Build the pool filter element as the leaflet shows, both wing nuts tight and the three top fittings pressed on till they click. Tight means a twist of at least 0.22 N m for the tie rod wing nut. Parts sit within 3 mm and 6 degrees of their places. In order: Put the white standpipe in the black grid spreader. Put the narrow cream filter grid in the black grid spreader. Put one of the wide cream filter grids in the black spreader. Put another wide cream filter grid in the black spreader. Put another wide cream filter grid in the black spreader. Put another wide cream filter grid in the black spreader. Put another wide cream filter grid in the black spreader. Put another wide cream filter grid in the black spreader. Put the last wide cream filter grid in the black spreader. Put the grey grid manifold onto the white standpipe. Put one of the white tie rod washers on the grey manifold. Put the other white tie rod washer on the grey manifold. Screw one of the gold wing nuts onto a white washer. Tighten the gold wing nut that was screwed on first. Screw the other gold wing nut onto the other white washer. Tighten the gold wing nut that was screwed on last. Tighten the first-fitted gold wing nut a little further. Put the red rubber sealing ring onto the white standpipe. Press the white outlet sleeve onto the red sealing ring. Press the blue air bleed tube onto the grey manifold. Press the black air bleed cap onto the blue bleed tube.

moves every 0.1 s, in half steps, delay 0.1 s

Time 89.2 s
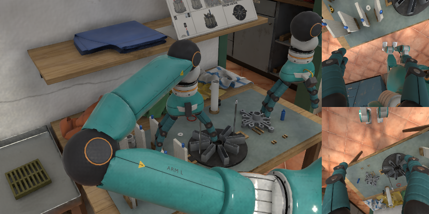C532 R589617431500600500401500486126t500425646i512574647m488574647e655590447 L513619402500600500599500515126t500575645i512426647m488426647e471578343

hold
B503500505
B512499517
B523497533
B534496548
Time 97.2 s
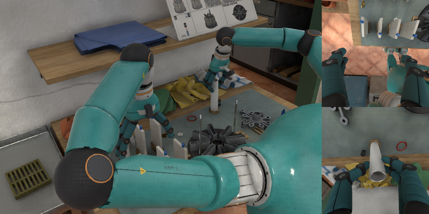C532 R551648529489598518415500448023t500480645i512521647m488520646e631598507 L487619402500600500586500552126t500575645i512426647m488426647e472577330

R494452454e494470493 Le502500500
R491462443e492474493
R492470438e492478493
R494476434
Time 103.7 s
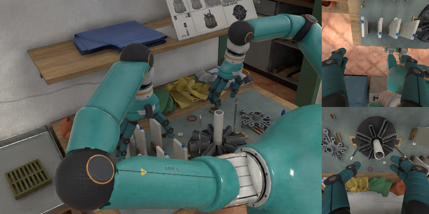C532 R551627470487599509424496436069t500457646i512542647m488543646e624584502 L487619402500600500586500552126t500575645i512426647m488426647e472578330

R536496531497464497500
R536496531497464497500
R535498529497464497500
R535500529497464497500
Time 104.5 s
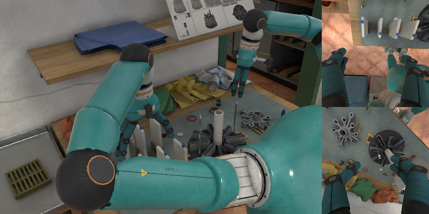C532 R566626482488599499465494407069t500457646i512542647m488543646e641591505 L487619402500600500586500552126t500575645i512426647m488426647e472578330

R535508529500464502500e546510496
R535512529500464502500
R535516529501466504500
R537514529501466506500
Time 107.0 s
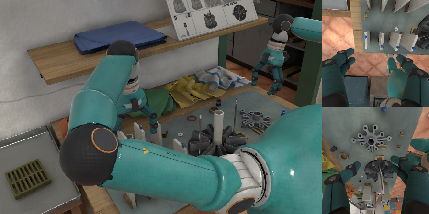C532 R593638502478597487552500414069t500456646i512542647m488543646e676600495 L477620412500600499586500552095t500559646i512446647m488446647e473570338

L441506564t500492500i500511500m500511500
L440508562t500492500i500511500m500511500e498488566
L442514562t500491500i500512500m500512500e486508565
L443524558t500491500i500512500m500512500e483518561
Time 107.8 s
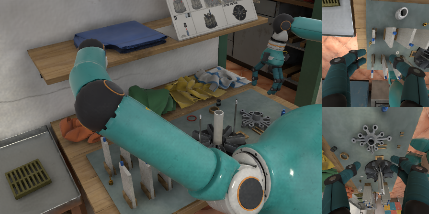C532 R593638503478597487552500414069t500456646i512542647m488543646e676599494 L453628438500600499586500552051t500540646i512472647m488472647e473568366

L480526519t500496499i500504499m500504499
L488518511t500489496i500510497m500510497
Lt500496499i500502499m500502499
Li500497501m500497501
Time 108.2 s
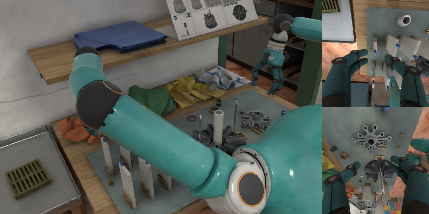C532 R593638503478597487552500414069t500456646i512542647m488543646e676599494 L448635443500600500586500552031t500527644i512479645m488479645e471571372

L500500500
Lt500501501
L500506500
L500516500
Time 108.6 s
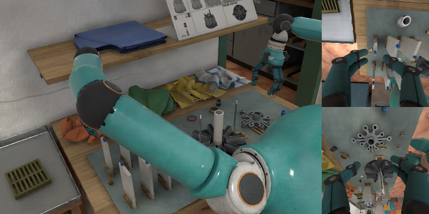C532 R593638503478597487552500414069t500456646i512542647m488543646e676599494 L448635443500600500586500552035t500527645i512474647m488474647e471571372

L500530500
L500542500
L500548498
L498548498
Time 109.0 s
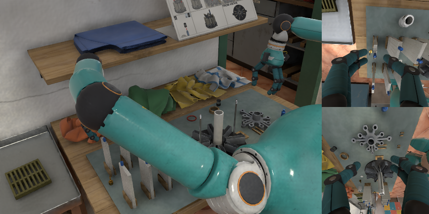C532 R593638503478597487552500414069t500456646i512542647m488543646e676599494 L448641443500600500586500552036t500527645i512474647m488474647e470572372

L500540500
L500526502
L500514502
hold
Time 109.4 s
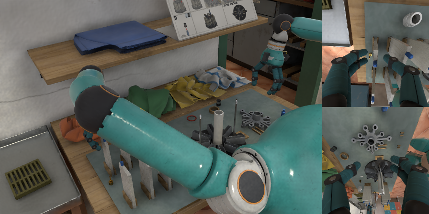C532 R593638503478597487552500414069t500456646i512542647m488543646e676599494 L448649443500600500586500552036t500527645i512474647m488474647e469574373

hold
Lt500499500i500501500m500501500
Lt500495500i500506500m500506500
hold
Lt500495500i500506500m500506500
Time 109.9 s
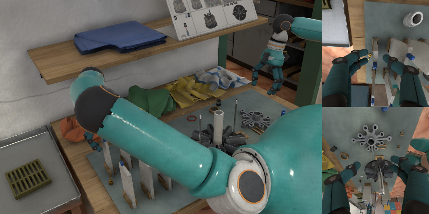C532 R593638503478597487552500414069t500456646i512542647m488543646e676599494 L448650443500600500586500552030t500525645i512477647m488477647e469574373

Lt500495500i500506500m500506500
Lt500495500i500506500m500506500
Lt500495500i500506500m500506500
Lt500495500i500506500m500506500
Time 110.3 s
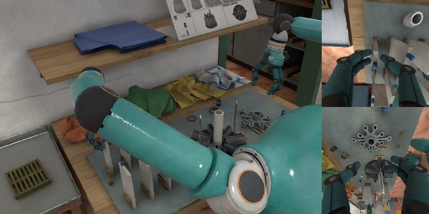C532 R593638503478597487552500414069t500456646i512542647m488543646e676599494 L448650443500600500586500552016t500518645i512485647m488485647e469574373

Lt500495500i500506500m500506500
Lt500495500i500506500m500506500
Lt500495500i500506499m500506499
Lt500496498i500504498m500504498
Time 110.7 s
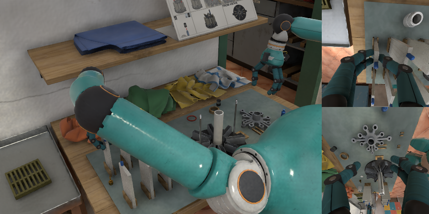C532 R593638503478597487552500414069t500456646i512542647m488543646e676599494 L448650443500600500586500552006t500514646i512490647m488490647e469574373

Lt500488494i500509495m500509495
Lt500481490i500515493m500515493
Lt500479489i500516492m500516492
Lt500480490i500516493m500516493
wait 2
L500482500
L500458500
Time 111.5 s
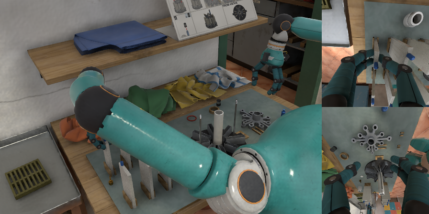C532 R593638503478597487552500414069t500456646i512542647m488543646e676599494 L448648443500600500586500552004t500512645i512491646m488491646e469574373

L502434500500504500500
L502418498500508500500
L503410497500512500500
L504408499500518500500
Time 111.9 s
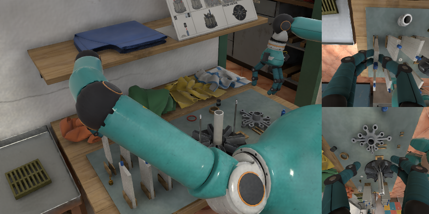C532 R593638503478597487552500414069t500456646i512542647m488543646e676599494 L448634442500600500588500548004t500512645i512491646m488491646e471571371

L502410498498522500500
L503410497498522500500
L510414492500524500500
L516422480500526500500
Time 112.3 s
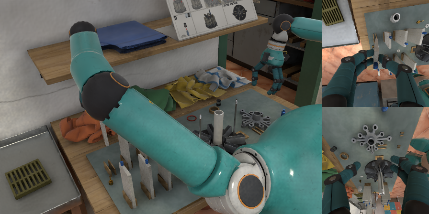C532 R593638503478597487552500414069t500456646i512542647m488543646e676599494 L449615442500600500594500534004t500512645i512491646m488491646e474567372

R500500500 L527438463500530500500
L536456449498534500500e491502449
L542470440498536500500
L542478440500534498500
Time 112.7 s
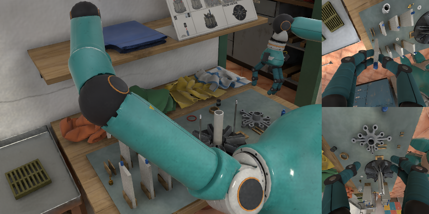C532 R593638503478597487552500414069t500456646i512542647m488543646e676599494 L456602433499600500599501511004t500512645i512491646m488491646e475565365

L539480444500530498500
L531482454498526500500
L523486466498520500500
L518492478500514498500
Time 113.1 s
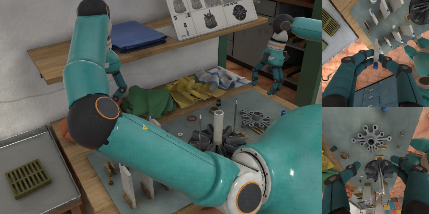C532 R593638503478597486552500414069t500456646i512542647m488543646e676599494 L463598422499600500599501489004t500512645i512491646m488491646e472568354

L510496488
hold
hold
hold
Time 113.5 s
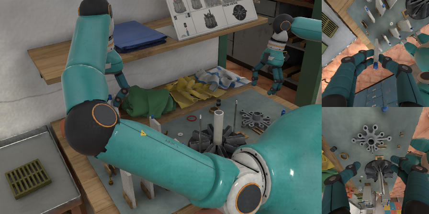C532 R593638503478597487552500414069t500456646i512542647m488543646e676599494 L465597419500600501599500484004t500512645i512491646m488491646e471569351

L505502487498504500500
L514504470498510500500
L523508454500516500500
L528510443500520500500
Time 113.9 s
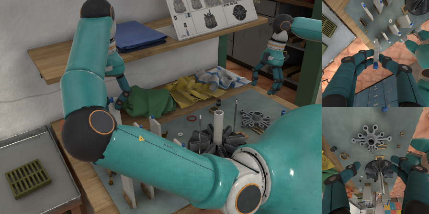C532 R593638503478597487552500414069t500456646i512542647m488543646e676599494 L467598415500600500598500479004t500512645i512491646m488491646e471571349

L526508449500518500500e489530459
L520506461500514498500e500514465
L519506465500512498500e505508468
L517510466500512498500e505510468
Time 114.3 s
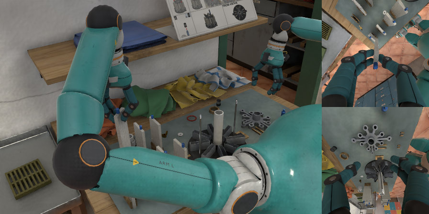C532 R593638503478597486552500414069t500456646i512542647m488543646e676599494 L472600405500600500595500468004t500512645i512491646m488491646e468577340

L513512468500512500500e504510470
L512514473498512500500e503512475
L512516473498514500500e505512474
L512520473500516500500e513506466
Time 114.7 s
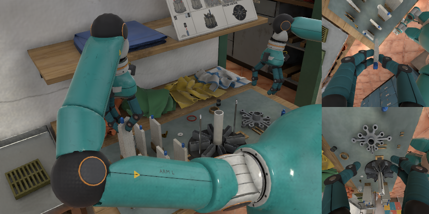C532 R593638503478597486552500414069t500456646i512542647m488543646e676599494 L475603398500600500591500459004t500512645i512491646m488491646e469580334

L513528468500518500500e533492448
L513540466500520498500
L516544472500524498500
L523540483500528500500
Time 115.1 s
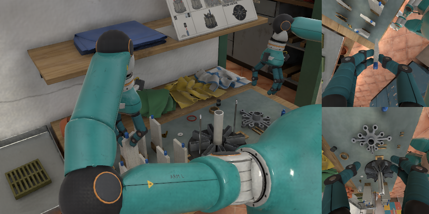C532 R593638503478597487552500414069t500456646i512542647m488543646e676599494 L478610392500600500584500446004t500512645i512491646m488491646e475579324

L533532499500530500500
L541522511500528500500
L548512524500528500500
L555506535500528500500
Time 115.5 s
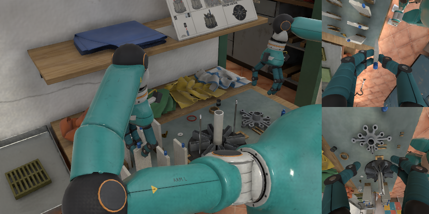C532 R593638503478597487552500414069t500456646i512542647m488543646e676599494 L487616393500600500568500427004t500512645i512491646m488491646e474581323

L558506540500528498500
L559504542500528498500e405570646
L556504541500528500500
L558502540500530500500e464522633
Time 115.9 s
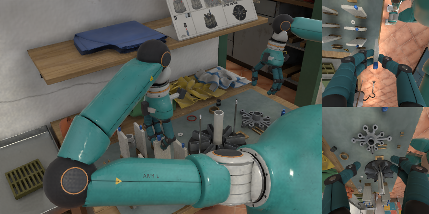C532 R592638503478597487552500414069t500456646i512542647m488543646e676600494 L498617400500600500553500416004t500512645i512491646m488491646e460591343

L560504538500528498500e488496605
L560504540500528498500e501480590
L558504540500528500500e509478586
L558504540500530500500e514482591
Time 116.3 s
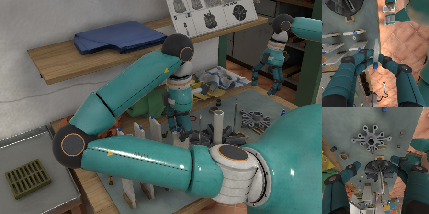C532 R593638503478597487552500414069t500456646i512542647m488543646e676600494 L513618410499600500532500405004t500512645i512491646m488491646e456590373

L560504540500530498500e517482584
L560504540502528498500e523478577
L558506538502528498500e528486578
L556506539500528498500e531486575
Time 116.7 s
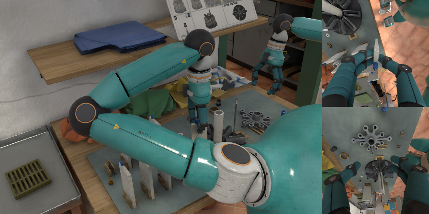C532 R593638503478597487552500414069t500456646i512542647m488543646e676599494 L524619418500600500513500401004t500512645i512491646m488491646e459587387

L553506544500528500500e535480564
L551506546502528500500e536486562
L549510546502528500500e537496564
L548510549502528500500e536488553
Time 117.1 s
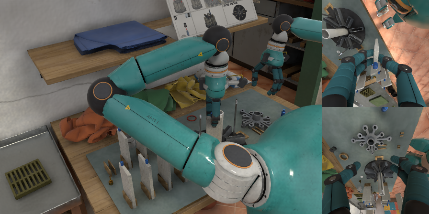C532 R593638503478597486552500414069t500456646i512542647m488543646e676600494 L536620427500600500492500400004t500512645i512491646m488491646e467584403

L545514554500528498500e537492549
L543514556500530498500e538504553
L541514554502530500500
L541514554502528500500
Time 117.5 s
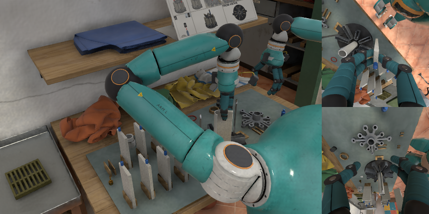C532 R593638503478597487552500414069t500456646i512542647m488543646e676600494 L545623439500600499470499405004t500512645i512491646m488491646e475583415

L543516556502528500500e542500542
L541516556502528500500e542490532
L539520555502528500500e540500534
L534526554500526500500e537516537
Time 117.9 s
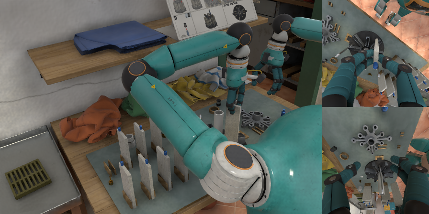C532 R593638503478597486552500414069t500456646i512542647m488543646e676600494 L554627451500600500451499413004t500512645i512491646m488491646e485584425

L518534543502518500500
L500544529502510500500
L491536514
L489528507
